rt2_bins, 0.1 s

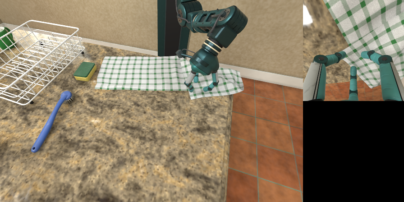R 523 255 34, 0 0 -100, -78 62 0, 46, tips 0 -31 153, 27 16 152, -27 16 152. Camera 988 247 498, -57 -24 -79, -34 94 -4

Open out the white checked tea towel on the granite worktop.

0 128 128 124 128 128 128 176 128 128 128 128 128 128 128 128 128
